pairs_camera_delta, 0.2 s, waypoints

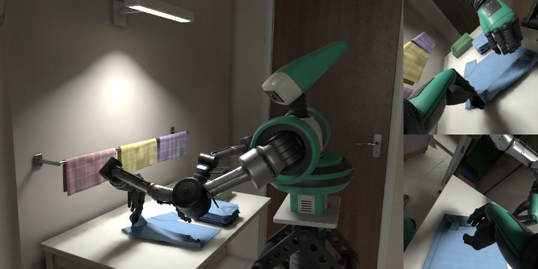R -35 305 1324, -3 99 16, -63 10 -77, 26, tips 15 26 124, 21 68 125, 4 68 125, -12 68 122, -28 70 109. L -234 281 1325, 3 97 23, -48 22 -85, 0, tips 13 -50 123, 22 -46 124, 0 -53 128, -13 -47 122, -28 -49 109. Base. Camera 1414, 1 -99 -15

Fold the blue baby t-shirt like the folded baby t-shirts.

R: position x=-10 y=+23 z=-8 rotation rx=+0.3 ry=-9.9 rz=-1.7 thumb thumb_x=+0 thumb_y=+1 thumb_z=+0 index index_x=+0 index_y=+0 index_z=+0 middle middle_x=+0 middle_y=+0 middle_z=+0 ring ring_x=+0 ring_y=+0 ring_z=+0 little little_x=+0 little_y=+0 little_z=+0 | L: position x=+0 y=+0 z=+0 thumb thumb_x=+8 thumb_y=-34 thumb_z=-21 index index_x=-4 index_y=+20 index_z=-11 middle middle_x=+5 middle_y=+17 middle_z=-9 ring ring_x=+0 ring_y=-1 ring_z=+0 little little_x=+0 little_y=+0 little_z=+0 | base forward=-1 left=-1 turn_left=+0.0
